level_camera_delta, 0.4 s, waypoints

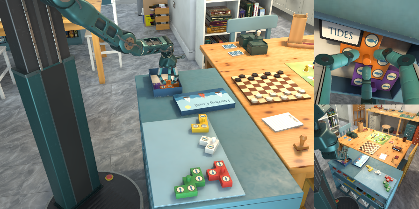R 30 730 1430, 2 100 0, -14 0 -99, 32, tips 0 -24 152, 20 12 152, -21 12 152. Base. Camera 773, -2 52 85, 100 5 0

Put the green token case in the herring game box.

R506476492499503501501t500500500i501500500m500500500 B500500500
